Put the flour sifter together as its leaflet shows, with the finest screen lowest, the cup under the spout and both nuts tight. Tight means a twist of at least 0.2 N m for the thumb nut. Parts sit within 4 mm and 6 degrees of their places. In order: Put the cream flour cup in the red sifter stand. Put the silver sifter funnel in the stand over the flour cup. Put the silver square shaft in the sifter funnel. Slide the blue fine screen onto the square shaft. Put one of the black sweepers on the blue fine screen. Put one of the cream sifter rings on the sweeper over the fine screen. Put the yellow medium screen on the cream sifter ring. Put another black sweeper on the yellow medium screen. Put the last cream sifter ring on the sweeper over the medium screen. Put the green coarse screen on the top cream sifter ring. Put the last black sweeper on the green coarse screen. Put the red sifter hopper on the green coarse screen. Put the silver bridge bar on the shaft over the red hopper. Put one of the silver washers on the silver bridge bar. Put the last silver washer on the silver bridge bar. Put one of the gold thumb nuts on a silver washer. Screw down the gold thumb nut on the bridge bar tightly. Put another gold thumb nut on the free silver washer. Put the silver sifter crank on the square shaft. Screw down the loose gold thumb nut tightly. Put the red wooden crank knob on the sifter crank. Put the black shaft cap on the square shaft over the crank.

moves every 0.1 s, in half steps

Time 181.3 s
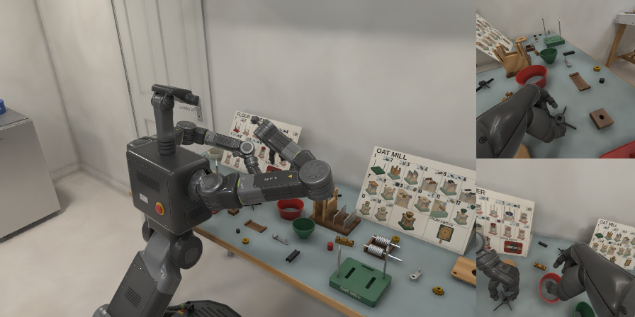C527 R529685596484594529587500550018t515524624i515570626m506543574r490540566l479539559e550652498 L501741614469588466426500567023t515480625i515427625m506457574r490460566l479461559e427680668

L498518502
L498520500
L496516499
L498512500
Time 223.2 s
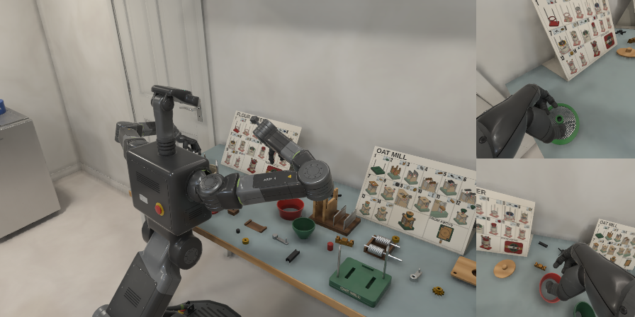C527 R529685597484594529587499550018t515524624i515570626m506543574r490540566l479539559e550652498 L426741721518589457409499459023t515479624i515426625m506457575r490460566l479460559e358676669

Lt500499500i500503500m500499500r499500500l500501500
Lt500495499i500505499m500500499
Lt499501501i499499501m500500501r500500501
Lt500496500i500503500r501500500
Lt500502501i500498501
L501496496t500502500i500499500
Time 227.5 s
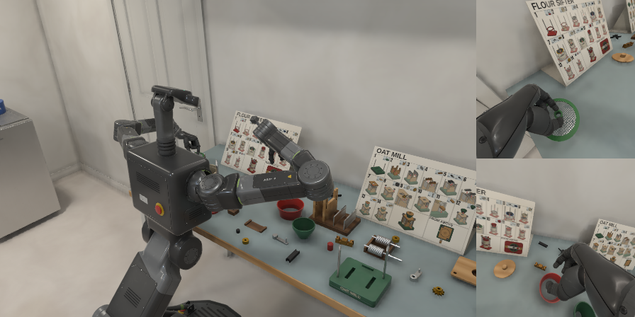C527 R529685597484594529587499550018t515524624i515570626m506543574r490540566l479539559e550652498 L427733718518588457407500462004t516464624i515435625m506456570r490460562l479460556e356673668

L522446449500516500500t501494498m500500497r500499498l500499498
L525448443500518500500t501493498i501507498m500500497r500499498
L526450441500520500500t501492498i501508498m500500497r500499498l500499498
L523450443500520500500t501491497i501510497m500500497r500499498l500499498
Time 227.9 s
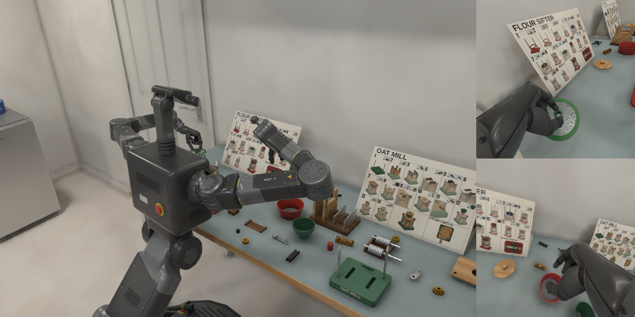C527 R529685597484594529587499550018t515524624i515570626m506543574r490540566l479539559e550652498 L432722707512589455403500474004t516464624i515435625m506456566r490459560l478459554e353671667

L523448445500520500500t501490497r500499498l500499498
L523448443498520500500t501488496i501511497m500499498r500499498l500499498
L525448443498518500500r500499498
L526448441500518500500t501490497i501509498e504484503
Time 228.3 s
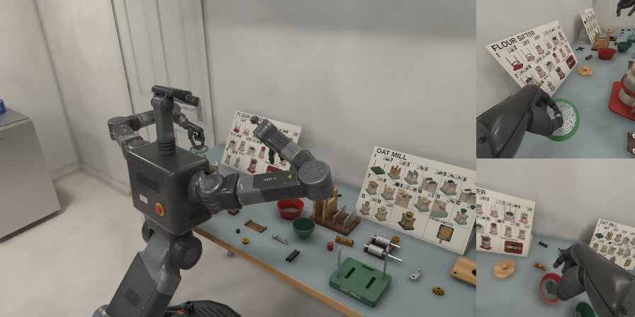C527 R529685597484594529587499550018t515524624i515570626m506543574r490540566l479539559e550652498 L436712696506588454401500488003t516464624i515435625m507455564r490458557l478458551e352669667

L523450443500520500500t501489497i502510498m500499499r500499499
L523450443500520500500t501491497
L525450443500518500500t501495498i501506498
L525448443500518500500t500496499m500501502r500500501l501501501
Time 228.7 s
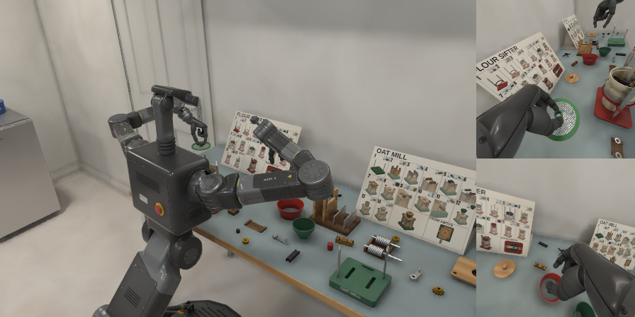C527 R529685597484594529587499550018t515524624i515570626m506543574r490540566l479539559e550652498 L441702684499589454400500501004t516464624i516435626m507455563r490457556l478458551e354666667

L526448441498520500500i500505499m500501503r500501502l501501502
L526452441498522500500
L526458437500524500500t501494498m500500502r500501502e529480511
L526460435500526500500
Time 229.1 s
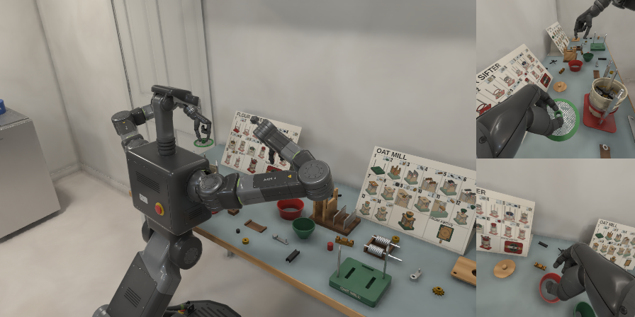C527 R529685596484594529587500550018t515524624i515570626m506543574r490540566l479539559e550652498 L447692673492589454401500517004t516464624i515435626m507456566r490458558l479459553e358663669

L525462433500526500500
L524462435500526500500
L527458433500526500500
L526460435500526500500e543476511
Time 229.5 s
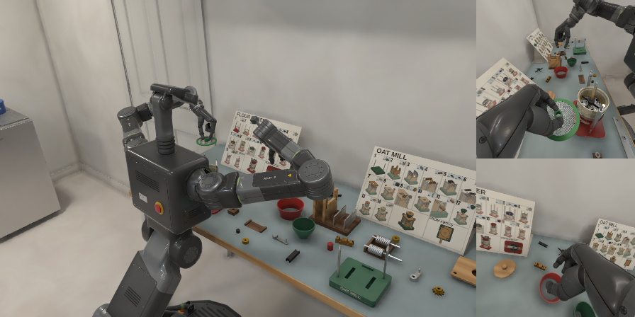C527 R529685596484594529587500550018t515524624i515570626m506543574r490540566l479539559e549651498 L452685659484589457406500535004t516464624i515435626m507456566r490459559l479459553e366660672

Re500506502 L525462433498526500500
L524460435498526500500e547474508
Re502508502 L522464435500526502500i501506498l500500501
L515460433500524500500t500494499i501508498
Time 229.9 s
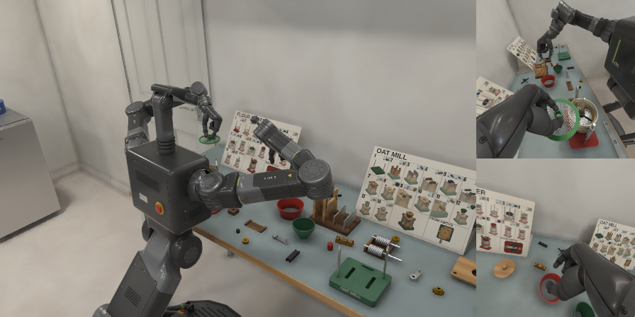C527 R529684597484594529587499550018t515524624i515570626m506543574r490540566l479539559e549651498 L457676646476589461415500553004t516464624i515435626m507456566r490459559l479459553e376654674

L503482432500520500500t500495499i501506498e528486500
Re500500500 L489486429498518498500i501505499
L477498429500514500500
L470502433500512500500
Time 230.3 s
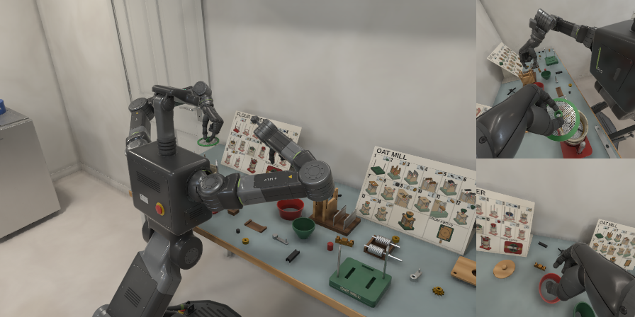C527 R529685597484594529587499550018t515524624i515570626m506543574r490540566l479539559e550652498 L456674632470589465423500564004t516465624i515435625m507456566r490459559l478459554e379651674

L473514441498512500500
L484520461498508500500
L491528480
L497526495
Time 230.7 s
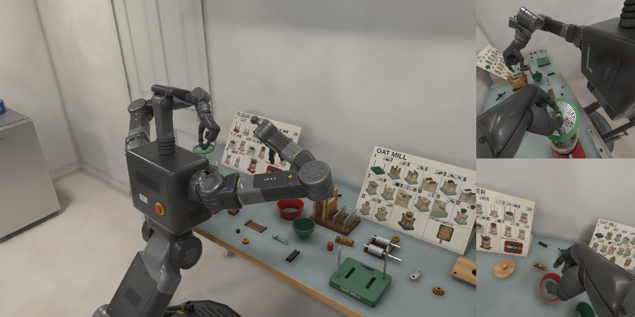C527 R529685596484594529587499550018t515524624i515570626m506543574r490540566l479539559e550652498 L452678623468588466427500568004t516464624i515435625m507456566r490459559l478459554e378653674

L498518500
hold
hold
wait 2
L498500500
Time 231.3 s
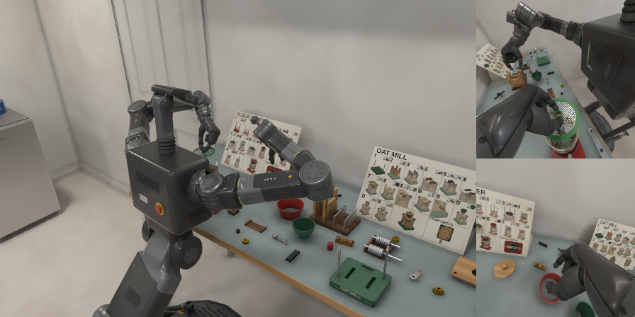C527 R529685596484594529587499550018t515524624i515570626m506543574r490540566l479539559e550652498 L452681623468588466427500568004t516464624i515435625m507456566r490459559l478459554e378654674

L498500502
hold
hold
hold
L500500500
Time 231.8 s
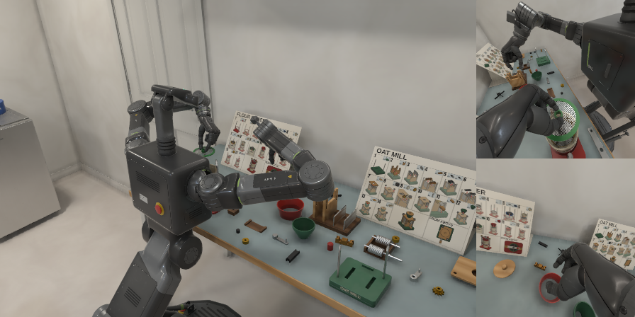C527 R529685596484594529587499550018t515524624i515570626m506543574r490540566l479539559e550652498 L452681624468588466427500568004t516464624i515435625m507456566r490459559l478459554e377655674

L500502500
L502506500
L502508502502500502500
L500510502
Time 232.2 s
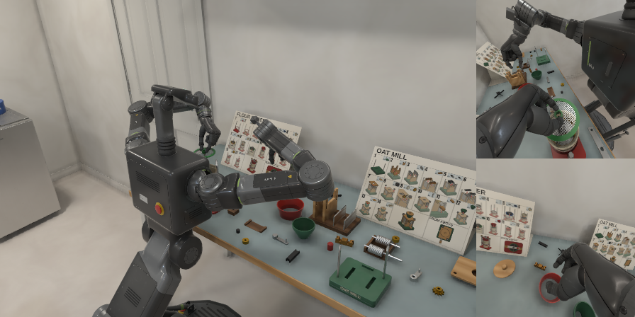C527 R529685596484594529587499550018t515524624i515570626m506543574r490540566l479539559e550652498 L452683624467588466427499568004t516464624i515435625m507456566r490459559l478459554e378655674

L500512500
L498514498
L498514498
L498514500t501495499i500505499
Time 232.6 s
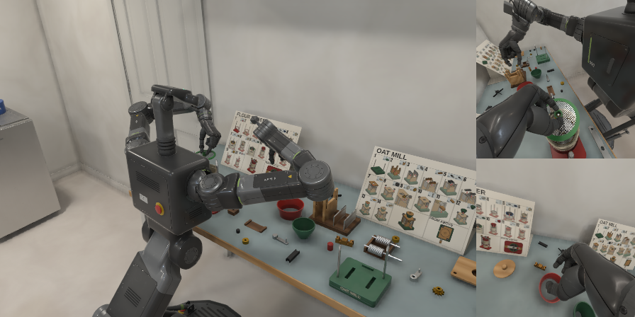C527 R529685596484594529587499550018t515524624i515570626m506543574r490540566l479539559e550652498 L452686624467588466426499568004t516464624i515435625m507456566r490459559l478459554e378656675

L498514500
L498512500
L498512498
L500514498
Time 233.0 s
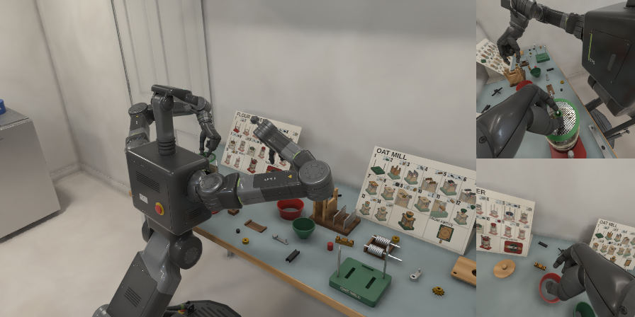C527 R529685596484594529587499550018t515524624i515570626m506543574r490540566l479539559e550652498 L452689624467588466427499568004t516464625i515435626m507456566r490459559l478459554e377657675

L500514500
L500512500
L498512500
L498510500
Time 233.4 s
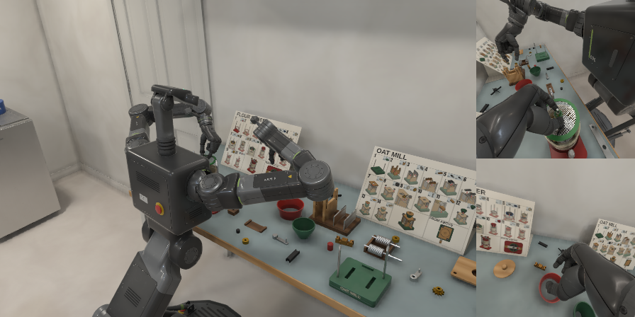C527 R529685596484594529587499550018t515524624i515570626m506543574r490540566l479539559e550652498 L452692624467588466427499568004t516464625i515435626m507456566r490459559l478459554e377659675

L498508500
L498508498
L498508498
L500510500
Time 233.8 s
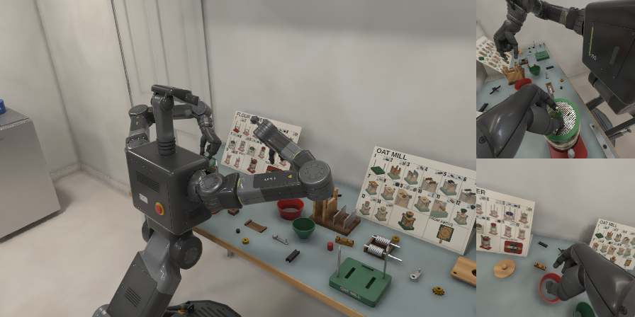C527 R529685596484594529587499550018t515524624i515570626m506543574r490540566l479539559e550652498 L452694624467588466427499568004t516464625i515435626m507456566r490459559l478459554e377660675

L500514500
L498516498
L498516498
L498518498
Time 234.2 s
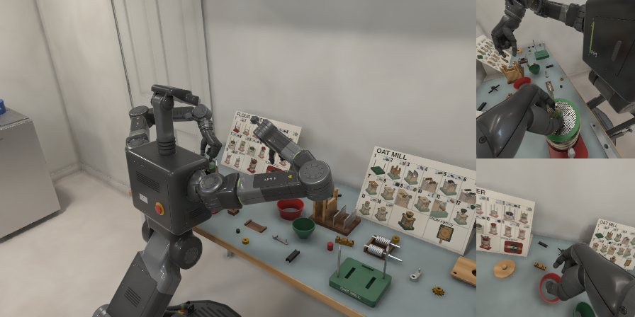C527 R529685596484594529587499550018t515524624i515570626m506543574r490540566l479539559e550652498 L452698624467588466427499568004t516464625i515435626m507456566r490459559l478459554e377661675

L498518498
L498514498
L498510500
L498508500e498496500
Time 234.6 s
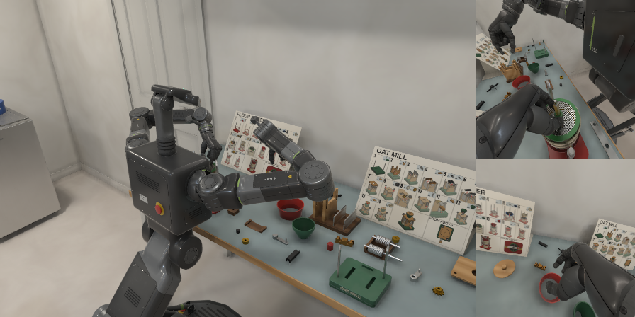C527 R529685596484594529587499550018t515524624i515570626m506543574r490540566l479539559e550652498 L452701624467588466427499568004t516464625i515435626m507456566r490459559l478459554e377663675

hold
L500500500
hold
hold
hold
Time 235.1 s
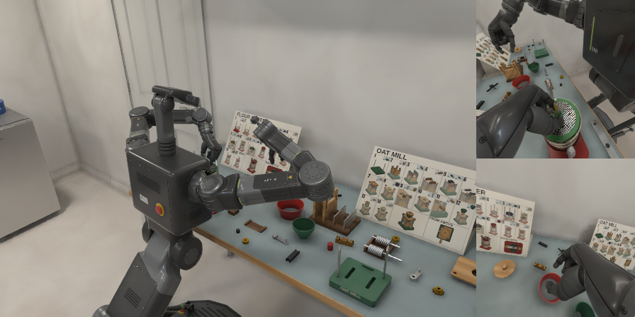C527 R529685596484594529587499550018t515524624i515570626m506543574r490540566l479539559e550653498 L452701624467588466427499568004t516464625i515435626m507456566r490459559l478459554e377662675

L498500498498500498500
L498502498
L498504498
L498508498498500500500
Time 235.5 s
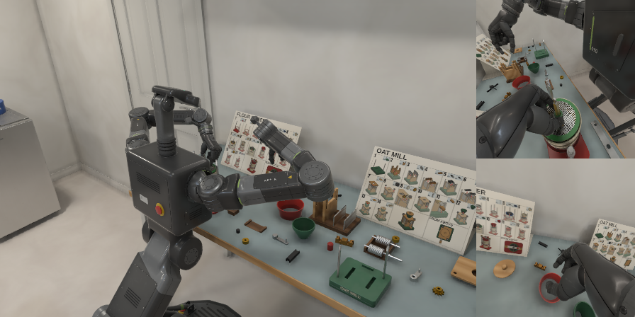C527 R529685596484594529587499550018t515524624i515570626m506543574r490540566l479539559e550653498 L452702624468588466427500568004t516464625i515435626m507456566r490459559l478459554e376663675

L498510498
L500510500
L500508500
L498508500
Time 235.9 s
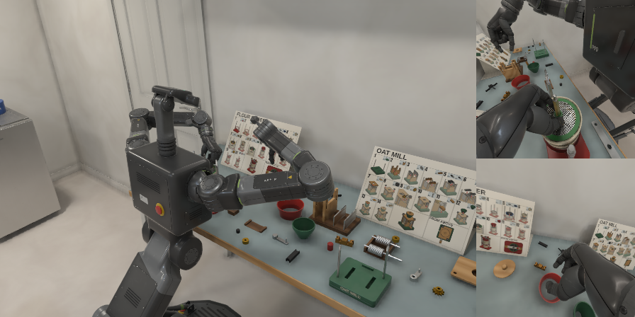C527 R529685596484594529587499550018t515524624i515570626m506543574r490540566l479539559e550653498 L452705624468588465426501568004t516464625i515435626m507456566r490459559l478459554e376664675

L498506498
hold
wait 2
Lt500498499i501503499
Lt500499500i500499500
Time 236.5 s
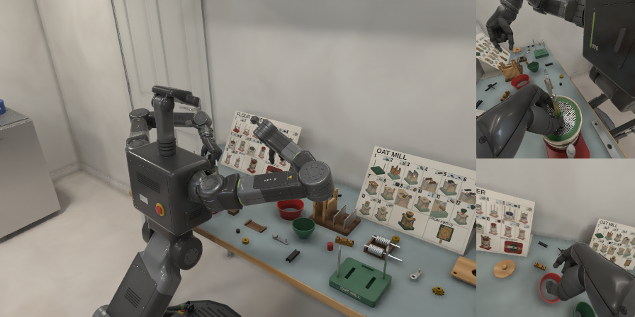C527 R529685596484594529587499550018t515524624i515570626m506543574r490540566l479539559e550653498 L452705624468588465426500568004t516464625i515435626m507456566r490459559l478459554e376664675

Lt500501500
Lt500502500i500498500
Lt500503500i500498500
Lt500503500i500497500
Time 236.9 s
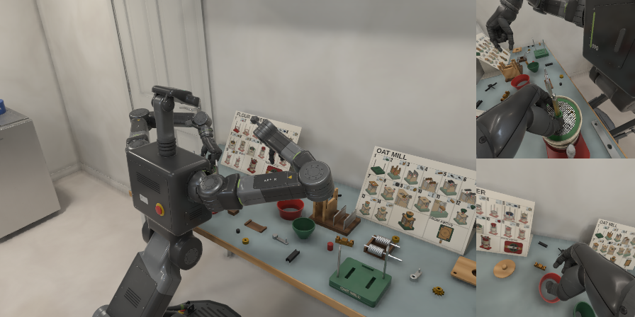C527 R529685596484594529587499550018t515524624i515570626m506543574r490540566l479539559e550653498 L452705624468588465426500568008t516467625i515432626m507456566r490459559l478459554e376664675

Lt500511500i500492500m500500502r500500502l500500502
Lt500512500m500499503r500502503l501502503
L498500500t499510500i500496500m500500506r500502503l500501504
Li500501500r500502503l500502503
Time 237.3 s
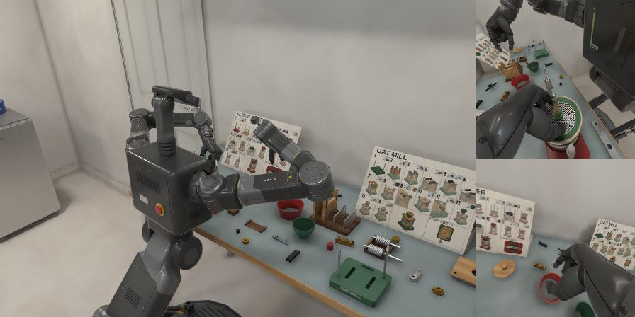C527 R529685596484594529587499550018t515524624i515570626m506543574r490540566l479539559e550653498 L452705624468588465426500568022t516478625i515425626m507455571r490460562l479460557e376664675

Lt499503500m500501504r500500502l500500502
Li500501500m500501502r500500502
Ll501500501
Lt499503500m500500501r500500502
Lr500499501l500500501
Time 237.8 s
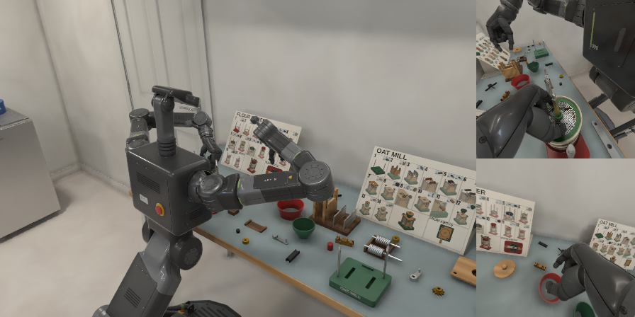C527 R529685596484594529587499550018t515524624i515570626m506543574r490540566l479539559e550653498 L452705624468588465426500568023t516479625i515427626m507456574r490461565l479461559e376664675

Lt498502500r500499501
hold
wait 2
R510500504t500498500i500502500 L502492500
R521504509498498500500t500496500i500503500 L504484503
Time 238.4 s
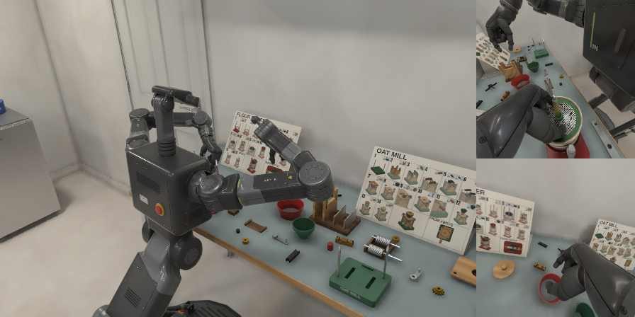C527 R530685597484594529587500550019t515523624i515571626m506543574r490540566l479539559e550653498 L452705624468588465427500568024t514481625i515427626m507456574r490460566l479461560e376664675

R536510516498496502500 L507472507
R547512522498496502500t500498500 L510466512t501499500
R561516526496496501500e503506507 L519470521
R568518529496494501500 L526480530e522490501
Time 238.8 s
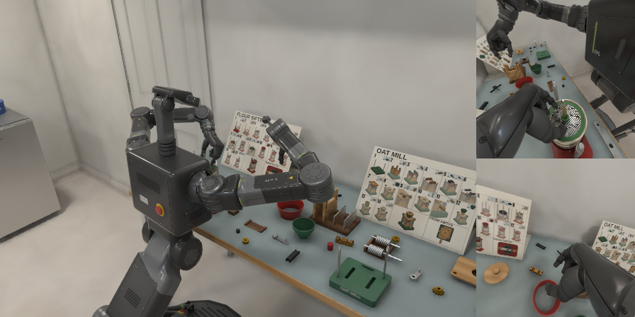C527 R541689602482595525585502553023t515520624i515573626m506544574r490540566l479539559e550655500 L455699628468588465426500568024t515480625i515427626m507456574r490460566l479461560e378663675

R572518530496494501500e506508515 L531486537
R570516529498494500500 L530488539
R570522529496494501500 L528494539
R572512534496494499500 L528488541e526492502
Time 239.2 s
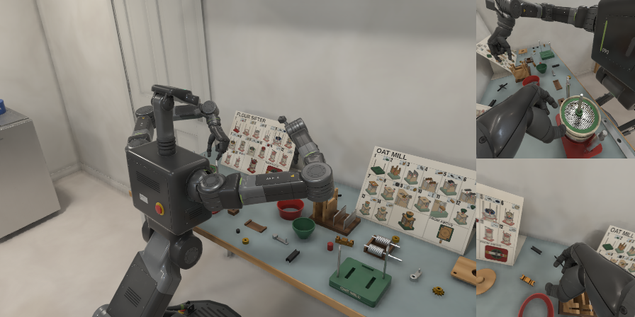C527 R556693609479595521582505557023t515520624i515573626m506544574r490540566l479539559e552657504 L462697636468588465426501568023t515480625i515427626m507456574r490460566l479461560e384662676

R570516531496494499500e507506535 L515490545
R570518529496494501500 L502492549
R569512527498496500500 L491490547
R567522527496496499500 L482496548
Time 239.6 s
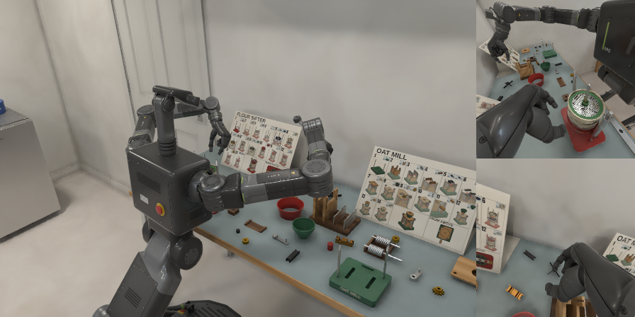C527 R571697615478596517580508560023t515520624i515573626m506544574r490540566l479539559e553658512 L462696646468588465426501568023t515480625i515427626m507456574r490460566l479461560e385661676

R563534522496494501500 L480494549
R562544520498494502500 L480494551
R558550515498496502500 L482494550
R556550515498496502500 L483496546
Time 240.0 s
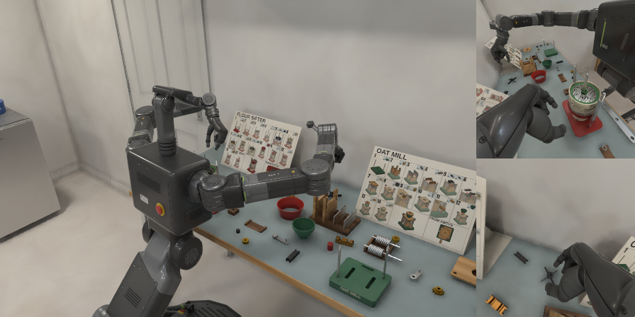C527 R584707620475596513577511563023t515520624i515573626m506544574r490540566l479539559e553662521 L458695657468588465426501568023t515480625i515427626m507456574r490460566l479461560e383662676

R553552512498496502500 L484496536
R549556512498496502500 L487496528
R533564507498496500500 L491496519e500492500
R518570503e497530520 L494496513
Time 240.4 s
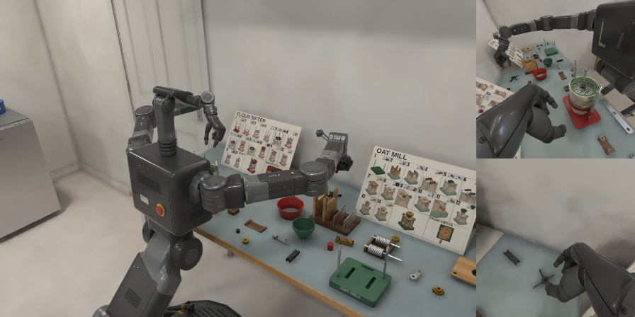C527 R593720622474596511575513565023t515520624i515573626m506544574r490540566l479539559e553669529 L456695663468588465426501568023t515480625i515427626m507456574r490460566l479461560e383661676

R506576499 Le502498500
R500564500e497524508
R494572497 Le504512501
R500538502
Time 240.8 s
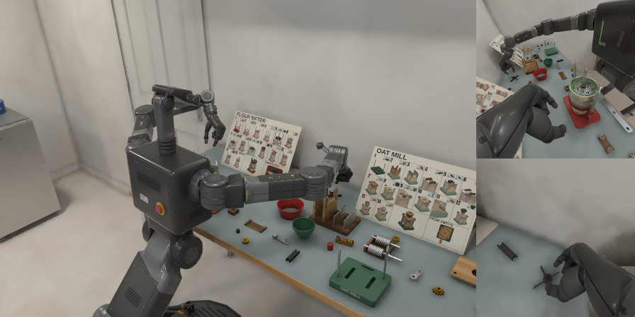C527 R593733623474596511575513565023t515520624i515573626m506544574r490540566l479539559e552674531 L456694664468588465426501568023t515480625i515427626m507456574r490460566l479461560e383660676

R497540495
R498524498
R500508500
hold
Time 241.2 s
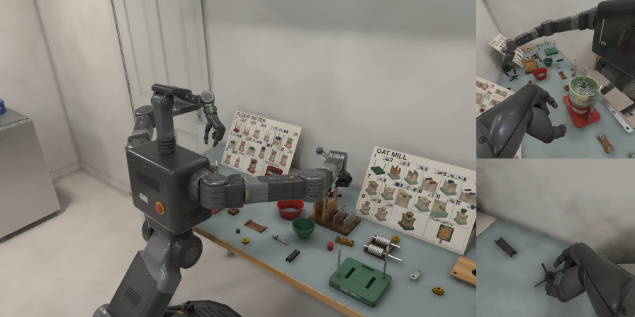C527 R593738622474596511575513565023t515520624i515573626m506544574r490540566l479539559e552677531 L456694664468588465426500568023t515480625i515427626m507456574r490460566l479461560e383661676

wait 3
R498496498
R496496497
hold
hold
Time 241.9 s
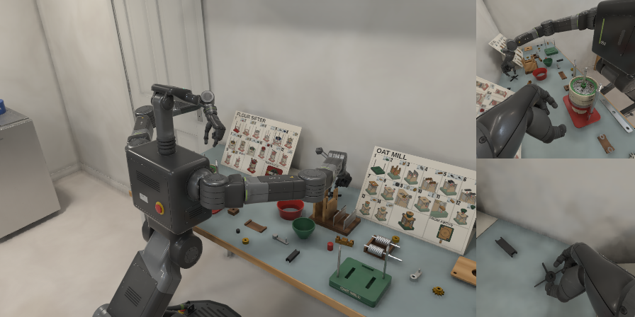C527 R593738622474596511575513565023t515520624i515573626m506544574r490540566l479539559e552677531 L456694664468588465426500568023t515480625i515427626m507456574r490460566l479461560e383661676

hold
R498500498
R498504498
R500512498
R501516496
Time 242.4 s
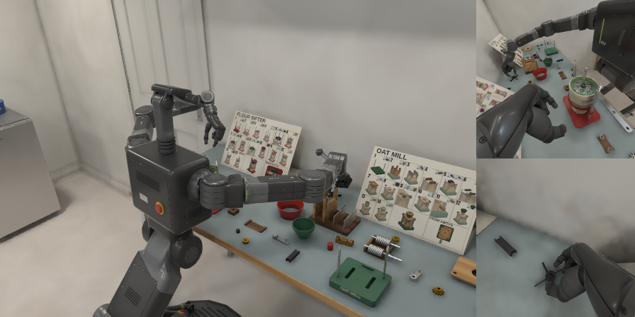C527 R593740622474596511575513565023t515520624i515573626m506544574r490540566l479539559e551677531 L455694664468588465426500568023t515480625i515427626m507456574r490460566l479461560e383661676

R501520496
R500518498
R500516498
R500514498
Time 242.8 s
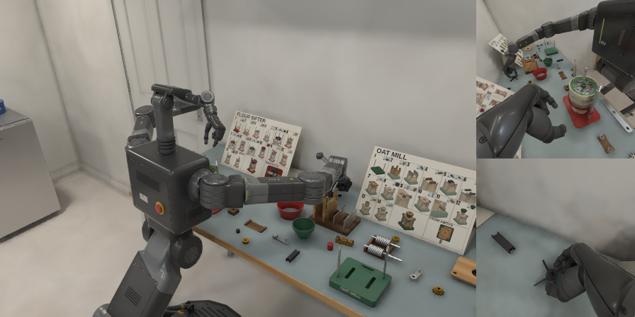C527 R593744622474596511575513565023t515520624i515573626m506544574r490540566l479539559e551679532 L456694664468588465426500568023t515480625i515427626m507456574r490460566l479461560e383661676

R500510498
R498504500
hold
R498498498
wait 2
Rt500505500i500494500
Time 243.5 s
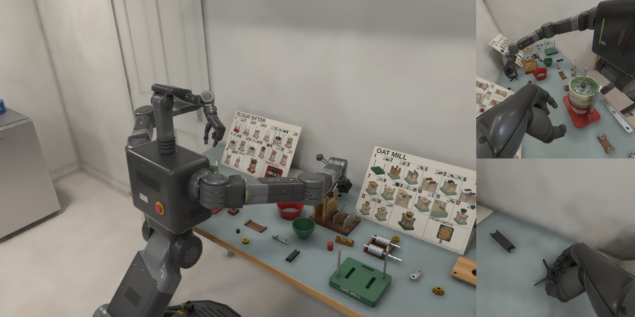C527 R593745622474596511575513565023t515520624i515573626m506544574r490540566l479539559e551680532 L456694664468588465427500568023t515480625i515427626m507456574r490460566l479461560e383661676

hold
Rt500505500i500493499
Rt500504500i500493499
Rt500504500i500494500
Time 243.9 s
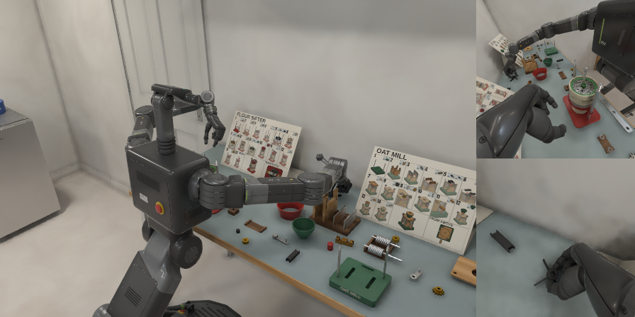C527 R594745622474596511575513565014t515526624i515566625m506543574r490540566l479539559e551680532 L456694664468588465426500568023t515480625i515427626m507456574r490460566l479461560e383661676

Rt500504500
Rt500502499i500498499
Rt501507498i501494497m500500498r500500498l500500498
Rt501511497i502490496m500500497r500500497l501500497
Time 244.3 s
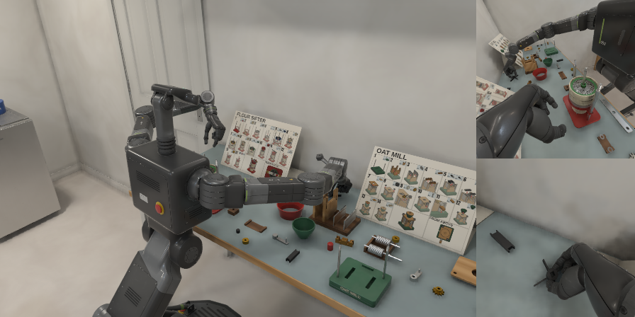C527 R594745622474596511575513565012t515527624i515564625m506544574r490540566l479539559e551680532 L455694664468588465426500568023t515480625i515427626m507456574r490460566l479461560e383661676

hold
Rm500500497r500500497l501501497
Rm500500497r500500497
Rm500500497l500500498
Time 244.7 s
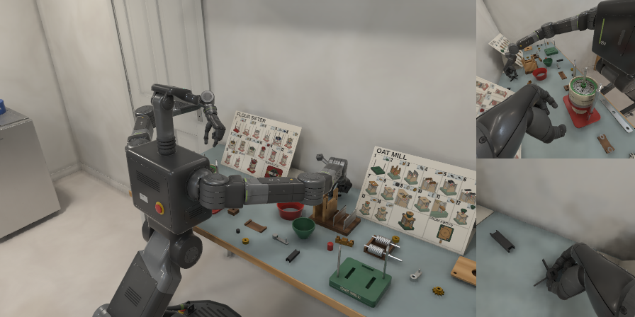C527 R594745622474596511575513565011t515527624i516563625m506544570r490540562l479540555e551680532 L456694664468588465427500568023t515480625i515427626m507456574r490460566l479461560e383661676

Rm500500497r500500497l500500498
hold
Rm500500497r500501497l500501498e504506499 Le502510502
R498488498
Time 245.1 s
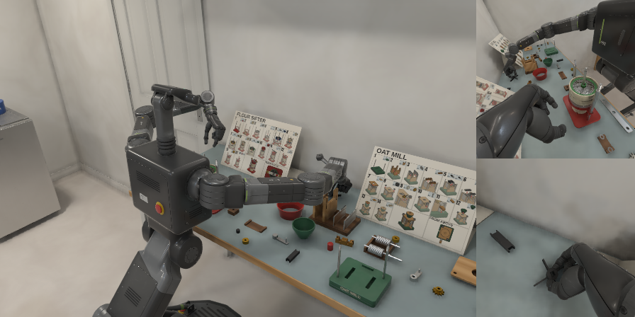C527 R594745622474596511575513565011t515528624i516563625m507544567r491540559l479540553e551681532 L456694664468588465426501568023t515480625i515427626m507456574r490460566l479461560e383662676

R498476498m500500497l500501498
R500452500r499501498
R498444498
R496432499m500501498r499501499l500501499
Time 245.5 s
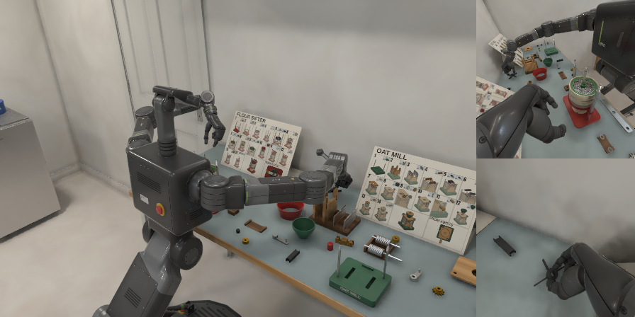C527 R594738622474596511575513565011t515528624i516563625m507544564r490542556l479541551e552677531 L456694664468588465427500568023t515480625i515427626m507456574r490460566l479461560e383662676

R491424503
R484422510
R477424515
R473426518
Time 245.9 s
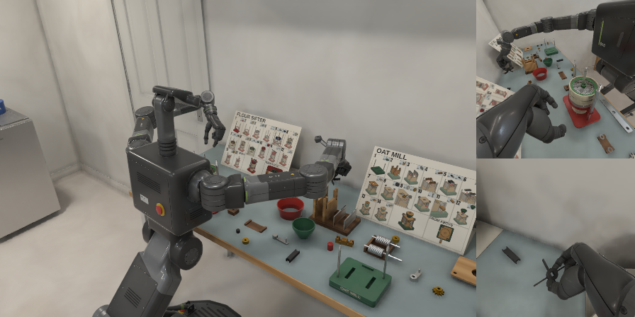C527 R591723624474596511575513565012t515528624i516563625m507545562r490542556l478542551e553671530 L456694664468588465426500568023t515480625i515427626m507456574r490460566l479461560e383662676

R473426518
R473428516
R476432512
R478442511 L498498498
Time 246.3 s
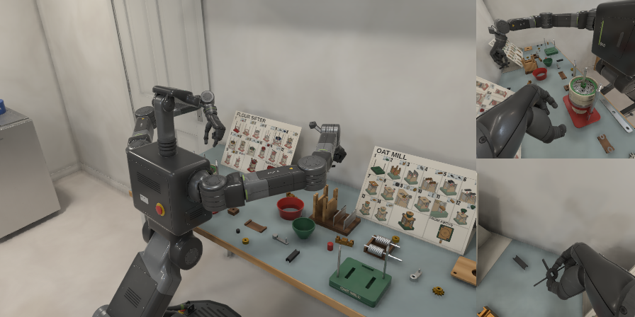C527 R586708627474596511575513565012t515528624i516563625m507545562r490542556l478542551e552664532 L455694664468588465427500568023t515480625i515427626m507456574r490460566l479461560e383662676

R482452509
R487468506
R491478503
hold
